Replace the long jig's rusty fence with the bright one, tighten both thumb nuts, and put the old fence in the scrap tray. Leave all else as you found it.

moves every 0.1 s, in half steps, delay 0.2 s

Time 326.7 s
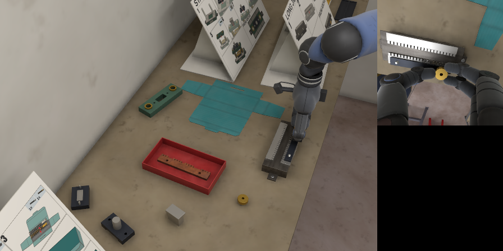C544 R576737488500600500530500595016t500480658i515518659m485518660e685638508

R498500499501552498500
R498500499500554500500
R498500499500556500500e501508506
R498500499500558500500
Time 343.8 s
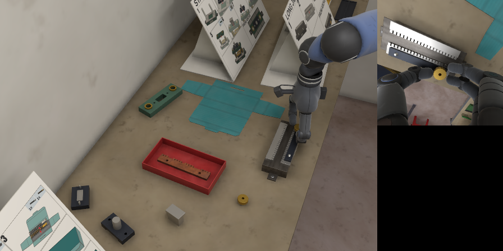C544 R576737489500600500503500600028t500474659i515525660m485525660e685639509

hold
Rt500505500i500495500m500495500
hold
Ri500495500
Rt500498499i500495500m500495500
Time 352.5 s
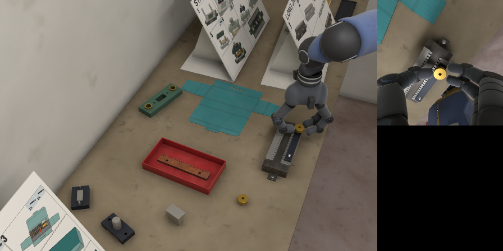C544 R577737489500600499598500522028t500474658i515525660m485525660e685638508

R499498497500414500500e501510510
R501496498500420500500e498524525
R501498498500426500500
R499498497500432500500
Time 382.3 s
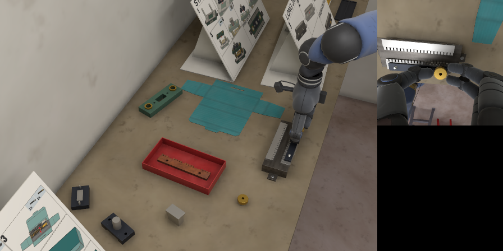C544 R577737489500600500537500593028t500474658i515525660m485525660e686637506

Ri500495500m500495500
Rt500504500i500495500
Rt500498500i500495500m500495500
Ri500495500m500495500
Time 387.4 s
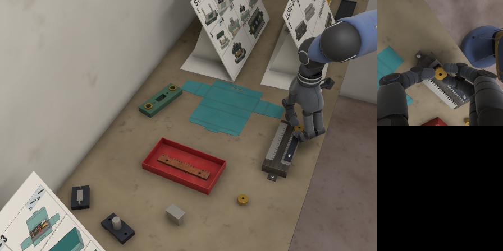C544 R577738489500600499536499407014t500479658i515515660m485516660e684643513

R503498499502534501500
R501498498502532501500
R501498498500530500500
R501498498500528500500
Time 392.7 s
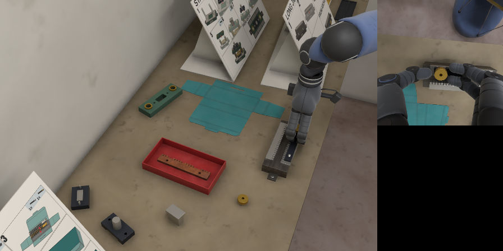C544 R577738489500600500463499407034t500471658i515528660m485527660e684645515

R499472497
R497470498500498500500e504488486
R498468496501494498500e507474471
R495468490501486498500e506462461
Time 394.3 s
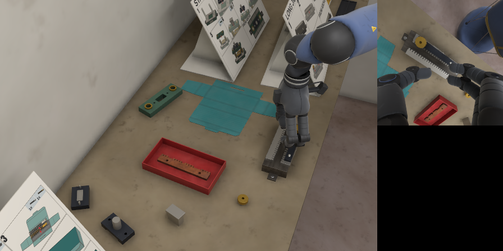C544 R564725472500600500520500402034t500471658i515528660m485527660e671630501

R468496453499466502500e468490487
R469498456499464502500e469490485
R469498459499464502500e468490487
R468500458499466502500
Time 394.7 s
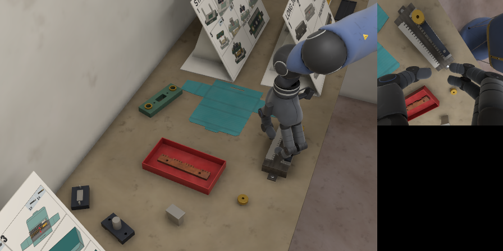C544 R557725462500600500545500411034t500471658i515528660m485527660e663627498

R469498456500466500500
R469498456500464500500
R469500456499464502500
R470500457499466502500e470492483
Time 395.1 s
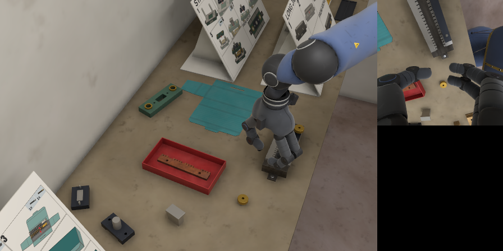C544 R549725454500600500568500427034t500471658i515528660m485527660e654624493

R470502457499468502500e468490480
R470502457500468500500
R473504461500468500500
R473508464499468502500
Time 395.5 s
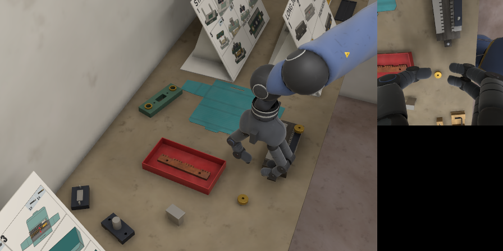C544 R542726444500600500585500447034t500471658i515528660m485527660e646621488

R477514469499470502500
R485524476499472502500
R489530481499474502500
R495532490500482500500e484508506
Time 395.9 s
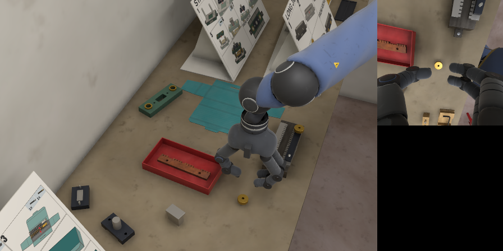C544 R536728437500600500595500470034t500471658i515528660m485527660e637620484

R499532497500490500500e488510507
R502532497e490512515
R503530499
R501526498
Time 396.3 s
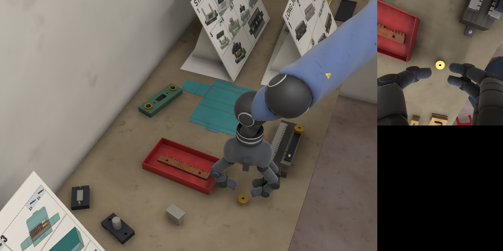C544 R535736435500600500599500484034t500471658i515528660m485527660e633621485

R501524498
R499522497
R499518497
R499510497
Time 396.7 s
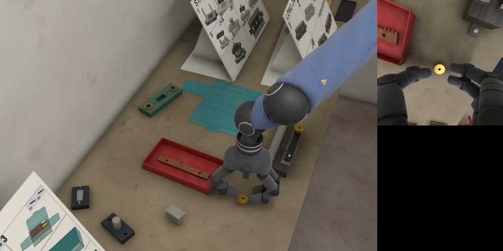C544 R535742435500600500599500484034t500471658i515528660m485527660e630624488

hold
hold
hold
R499500497t500501500i500498499m500499500
R499502497t500507497i500494497m500494498
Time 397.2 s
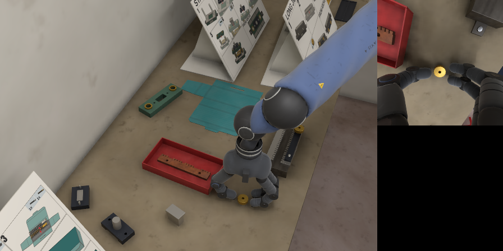C544 R535745435500600500599500484034t500471658i515528660m485527660e629625489

R500504496t500502499i500498499m500498499
R500504496t500509497i500493498m500493498
R499504497t500500501i500499501m500499501
R499506497t500506499i500495499m500494499
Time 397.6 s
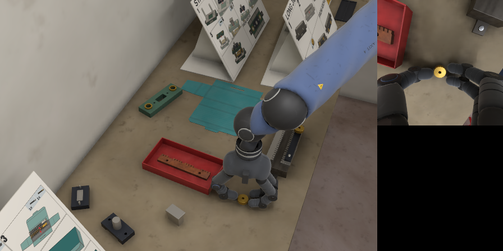C544 R535746435500600500599500484027t500475657i515524658m485524659e628625489

R500504496t500496503i500503502m500503502
R500502496t500496502
Rt500494503i500504502
Rt500498501
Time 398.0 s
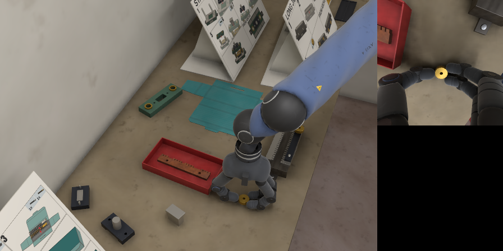C544 R535747435500600500599500484022t500477657i515522659m485522659e627626489

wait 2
Rt500507500i500495500m500495500
hold
Ri500495500m500495500
Rt500500499i500495500m500495500
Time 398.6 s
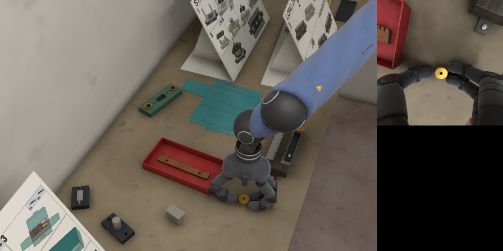C544 R535748435500600500599500484027t500474659i515524660m485524660e627626489

Rt500498499i500500499m500495500
Rt500499499i500499499m500500499
Rt500503498i500498499m500500499
Rt500507497i500495498m500498498
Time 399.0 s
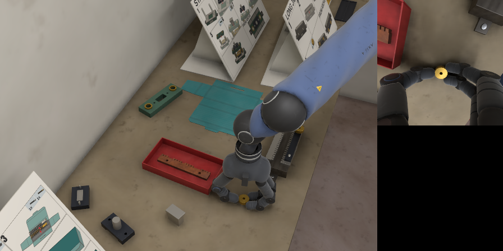C544 R535747435500600500599500484019t500477659i515520661m485518660e627626489

Rt500504498i500497499m500498499
Rt500502499
Rt500502499i500496498
Rt500503499m500497499
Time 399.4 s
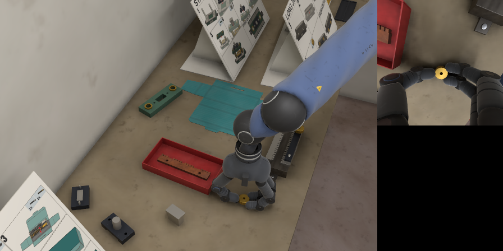C544 R535748435500600500599500484017t500479658i515520660m485518660e627626489

hold
Rt500504498i500495498m500497499
hold
hold
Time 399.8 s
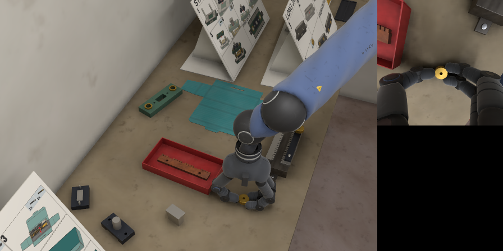C544 R535748435500600500599500484017t500479658i515520660m485518659e627626489

R501490498500496500500m500497499
R501482498500492500500
R501476498500488500500e514488490
R499474497502486501500e516486486
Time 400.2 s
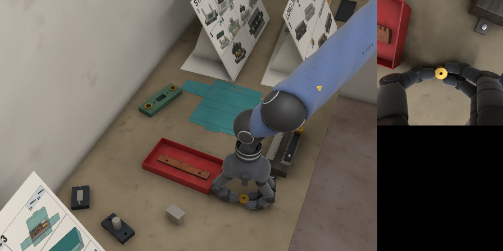C544 R535747435500600500599500485017t500479658i515519660m485517659e628626489

R499470497502482501500e515490488
R500468500500478500500e516490489
R500466500500474500500t500505499i500495498e519486486
R501464498500470500500i500494498m500496499
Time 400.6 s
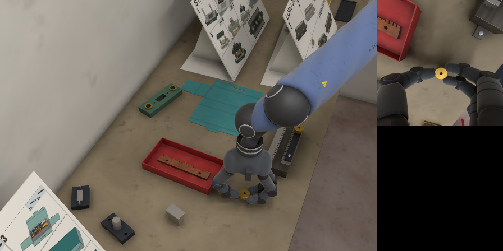C544 R535742435499600500600501496017t500479658i515519660m485517659e631623487

R503462499501466498500t500506498m500496498
R507460504501464498500i500493497
R512466510500464500500t500507497m500495498
R519472515500462500500i500493497
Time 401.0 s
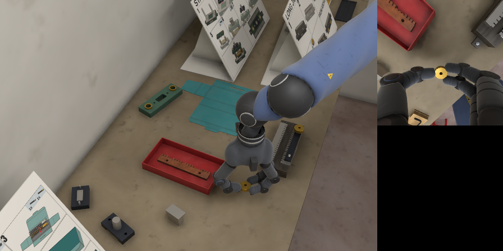C544 R535734435500600500598500519016t500479659i515519660m485517660e635619483

R525480521500462500500e530506519
R529486525500462500500e532514532
R531494529500462500500e534510524
R531496529503462499500e531514529
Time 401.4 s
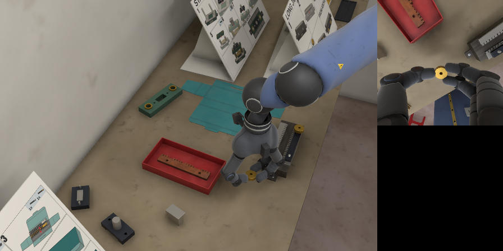C544 R539728439499600499588501547016t500479659i515519660m485516659e643618483

R533498530503462499500e525522539
R532500532501464498500e531518529
R533500530501464498500e534514524
R532498528501462498500e528524537
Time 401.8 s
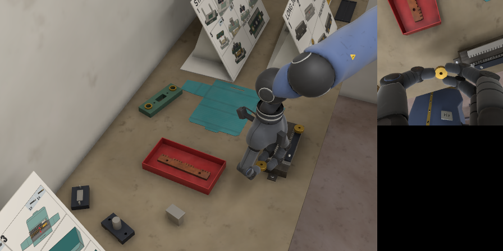C544 R546728446499600500571501571016t500479659i515519660m485516659e650622490

R532498528500462500500e530524535
R533500530501462498500
R532498528501462498500
R529498525501462498500
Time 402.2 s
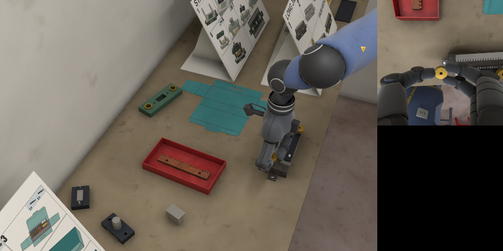C544 R553728453499600499547501588016t500479659i515519660m485516659e658626497

R529498525503462499500
R527498524502464501500
R527496522500466500500e537506505
R525498521501468498500e533502500
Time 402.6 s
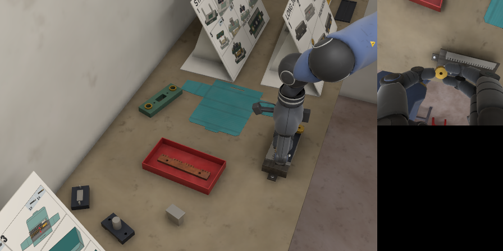C544 R560728460500600500519500598016t500479659i515519660m485516659e666628499

R521506516501474498500e525506506
R515514510500478500500
R508520505501480498500
R503522499501484498500m500496499e491520525
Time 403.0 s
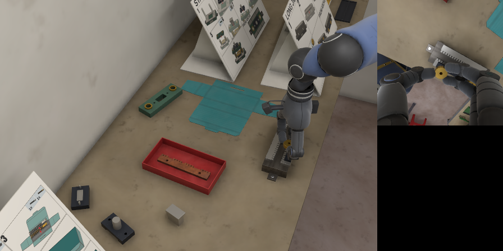C544 R566729465500600499495501600016t500479659i515519660m485516659e673629499

R499518497502488501500t500505498m500497499e488528533
R500516500502492501500i500494497e492526531
R502508497500496500500
hold
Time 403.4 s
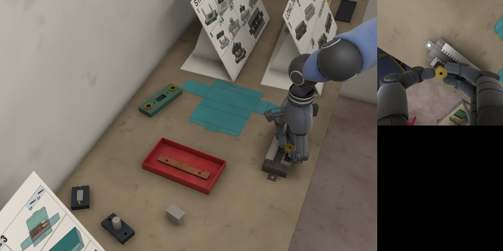C544 R567734466500600500482500598016t500479659i515519660m485517660e672633504

hold
hold
R499500497
hold
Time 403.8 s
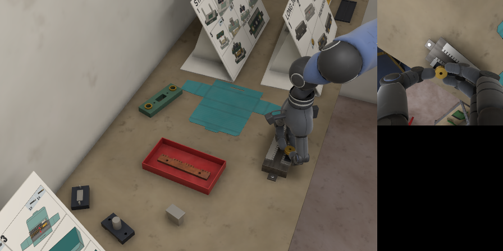C544 R567735465500600500480500598016t500479659i515519660m485517660e671634506

R500500496
R500500496
R502500497
hold
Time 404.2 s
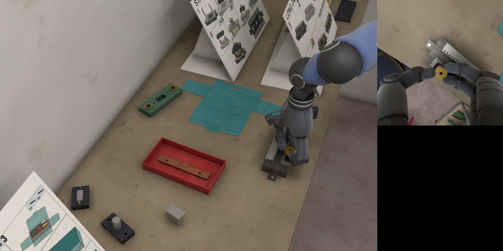C544 R567736465500600500480500598016t500479659i515519660m485517660e671634506

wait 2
R499498497
hold
R499500497
hold
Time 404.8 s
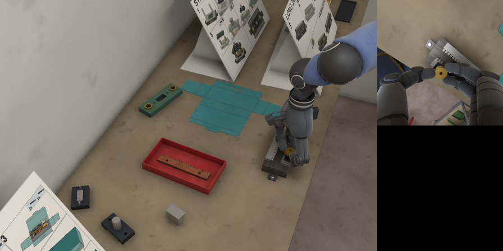C544 R567736465500600500480500598016t500479659i515519660m485517660e671634506

R499500497
hold
R499498497i500493497m500496498
Rt500507497
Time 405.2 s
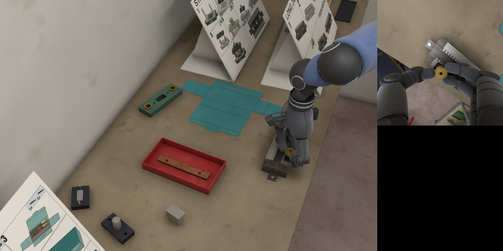C544 R567736465500600500480500598016t500479659i515519660m485516660e671635506

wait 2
R499498497500510500500
R499500497500522500500
R499500497500528500500
R499498497500532500500
R499498497500536500500e501502503
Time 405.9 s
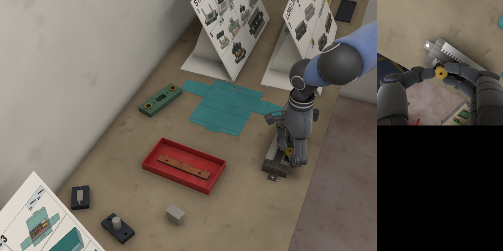C544 R567736465500600499491501600015t500479659i515519660m485516660e671635507

R499500497500540500500
R499500497501544498500
R499500497501548498500
R499500497500550500500e501506506
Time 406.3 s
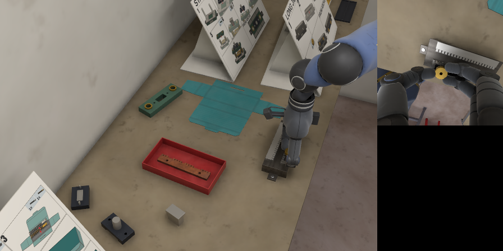C544 R567737465500600499520501598015t500479659i515519660m485516659e670636508

R499500497500552500500
R499500497500554500500
R499500497500556500500e500508507
R499500497500560500500
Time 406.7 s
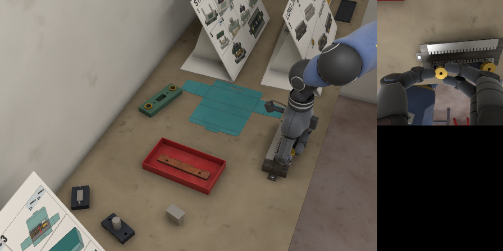C544 R567737465500600500556500583015t500479659i515519660m485516659e669636508

R499500497500560500500
R499500497500560500500e500506507
R499500497500564500500
R499500497500564500500
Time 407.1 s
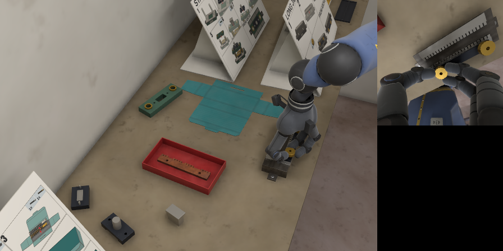C544 R567737465499600500587501549015t500479659i515518660m485516659e669637510

R501500498500564500500e498506506
R501500498501564498500
R501500498501564498500
R501500498500564500500e502510508
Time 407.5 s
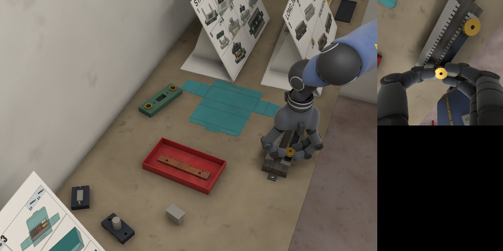C544 R567737465499600500600501502015t500479659i515518659m485516659e668638510

R501500498500564500500
R501500498500562500500e500508507
R501500498500560500500
R501498498500560500500
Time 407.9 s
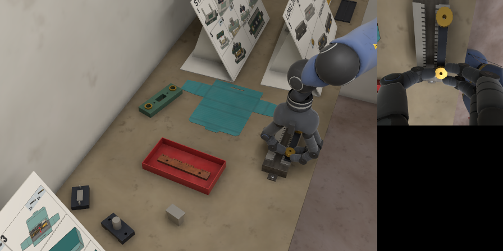C544 R567737465500600500589500455015t500479659i515518659m485516659e667639511

R501498498500558500500e501506506
R501500498500554500500e506494494
R502498497500554500500e515482481
R502498497500552500500
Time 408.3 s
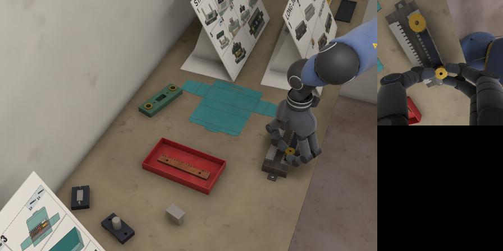C544 R567737466500600500560500420015t500479659i515518659m485516659e667640512

R501498498500548500500e506500499
R501500498500544500500
R502500497500540500500
R502500497500538500500
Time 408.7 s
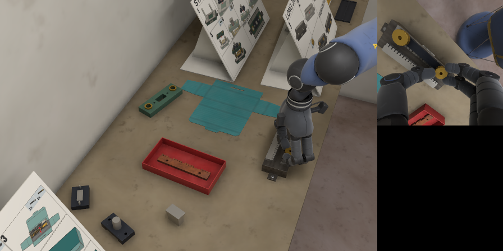C544 R567737466500600500525500403015t500479659i515518660m485516659e668637509

R502500497500534500500
R502500497500528500500e502502501
R502500497500524500500
R502500497500514500500
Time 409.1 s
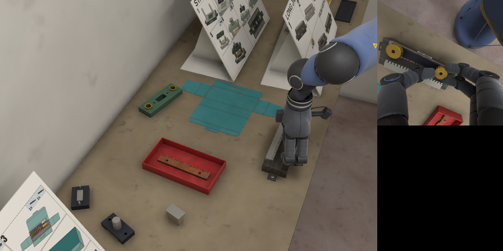C544 R567737466500600500498500400015t500479659i515518659m485516659e668638511

hold
hold
R499498497500500500500
hold
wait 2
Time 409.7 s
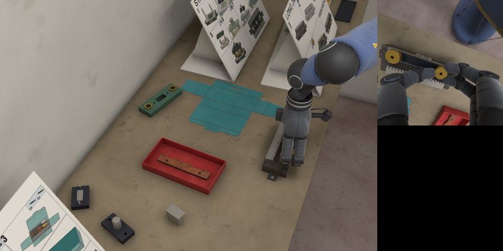C544 R567737466500600500488500401015t500479659i515518660m485516659e668638510

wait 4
Rm500497499
Rt500503499i500497499m500499500
Rt500499500i500500501m500501500
Rt500498500i500502500m500502500
Rt500497500i500503500m500503500
Rt500496500i500504500m500504500
Rt500496500i500505500m500507500
Rt500498500i500503500
hold
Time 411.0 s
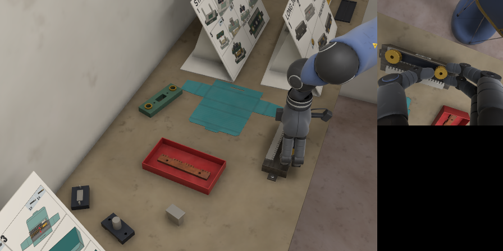C544 R567737466500600500488500401022t500476659i515521660m485519660e668638510

hold
hold
R501498498502488501500
R502498497502468501500
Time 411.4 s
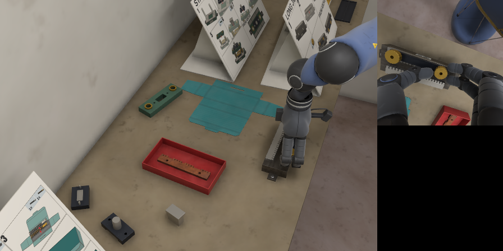C544 R567737466500600500488500401028t500474659i515524660m485525660e668638510

R502498497501450498500
R499498497501440498500e503496495
R499498497500432500500
R500498496500422500500e509496496
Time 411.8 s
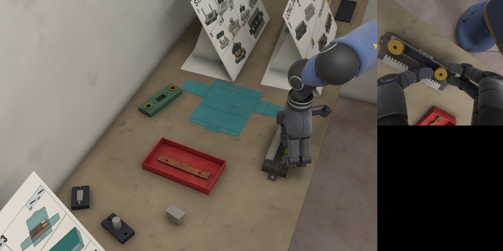C544 R567737466500600500517500401028t500474659i515524660m485525660e668638510

R499498497500414500500
R499496497500410500500e508496495
R499498497500406500500
R500498496502406501500e508496495
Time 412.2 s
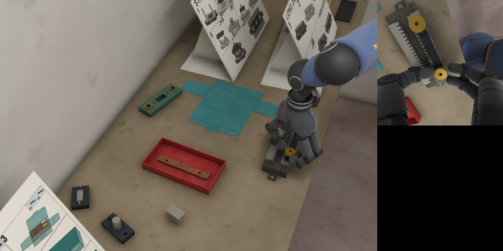C544 R567737466500600500571500430028t500474659i515524660m485525660e669636509

R501498498502408501500
R501496498500408500500e509496496
R499498497500408500500
R499498497500408500500e508494495
